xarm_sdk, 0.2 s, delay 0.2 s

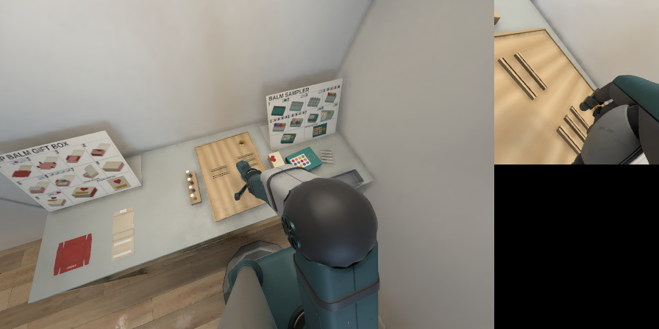R 50 544 91, 10 13 -99, -13 98 12, 72, tips 15 -12 123, 15 106 124, 6 44 75. Base. Head 72 62. Camera -40 234 802, 15 44 -88, 95 -32 0
arm.set_servo_cartesian([49.9, 544.0, 91.1, 173.2, 6.4, -173.3])
arm.set_gripper_position(635)
arm.move_thumb(15.5, -12.0, 122.7)
arm.move_index(15.3, 105.6, 123.5)
arm.move_middle(5.8, 44.0, 74.6)
base.move(0.0, 0.0, 0.0)
head.move(71.5, 62.2)

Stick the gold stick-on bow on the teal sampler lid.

arm.set_servo_cartesian([66.2, 606.7, 95.7, 174.9, 4.3, -176.6])
arm.set_gripper_position(394)
arm.move_thumb(15.5, 6.0, 124.8)
arm.move_index(15.3, 86.6, 125.7)
arm.move_middle(5.8, 44.0, 74.5)
base.move(-0.1, 0.0, 0.0)
